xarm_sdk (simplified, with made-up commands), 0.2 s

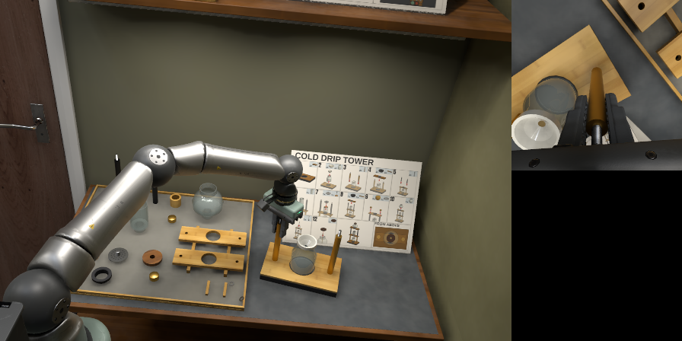R 521 -476 925, 0 0 -100, 62 79 0, 18. Base. Camera -553 -370 1910, 81 -2 -59, 4 -100 8
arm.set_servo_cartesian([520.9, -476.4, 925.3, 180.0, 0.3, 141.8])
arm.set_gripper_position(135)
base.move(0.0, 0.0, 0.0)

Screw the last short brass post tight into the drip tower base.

arm.set_servo_cartesian([520.9, -476.4, 924.4, 180.0, 0.3, 137.8])
arm.set_gripper_position(4)
base.move(0.0, -0.1, 0.0)
